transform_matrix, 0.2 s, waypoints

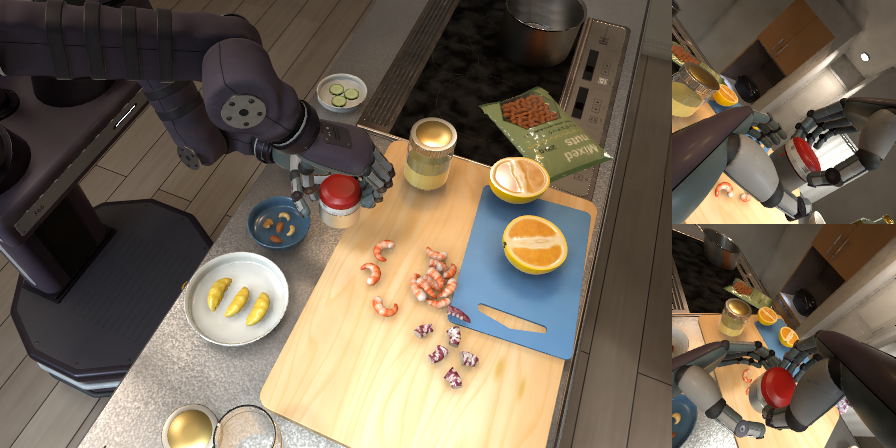R 728 -30 245, 1 0 -100, 82 58 1, 55, tips 17 9 140, 21 79 141, 4 79 140, -12 74 136, -27 76 121. L 724 -23 215, 71 -71 0, -71 -71 0, 90, tips 15 11 140, 21 -95 141, 4 -94 141, -12 -95 136, -27 -98 120. Camera 920 -481 874, -23 52 -82, 91 41 0
right matrix: -0.576 0.817 0.014 0.728 0.817 0.576 0.004 -0.030 -0.004 0.014 -1.000 0.245; gripper: 0.055; thumb: 0.017 0.009 0.140; index: 0.021 0.079 0.141; middle: 0.004 0.079 0.140; ring: -0.012 0.074 0.136; little: -0.027 0.076 0.121
left matrix: -0.004 -0.708 0.706 0.724 0.000 -0.706 -0.708 -0.023 1.000 -0.003 0.003 0.215; gripper: 0.090; thumb: 0.015 0.011 0.140; index: 0.021 -0.095 0.141; middle: 0.004 -0.094 0.141; ring: -0.012 -0.095 0.136; little: -0.027 -0.098 0.120

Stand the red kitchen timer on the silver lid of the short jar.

right matrix: -0.566 0.824 0.014 0.728 0.824 0.566 0.004 -0.031 -0.005 0.014 -1.000 0.246; gripper: 0.041; thumb: 0.017 0.028 0.138; index: 0.020 0.065 0.138; middle: 0.004 0.073 0.139
left matrix: 0.000 -0.708 0.707 0.727 -0.008 -0.707 -0.708 -0.025 1.000 -0.006 -0.006 0.214; thumb: 0.015 0.011 0.139; ring: -0.013 -0.095 0.136; little: -0.027 -0.098 0.121
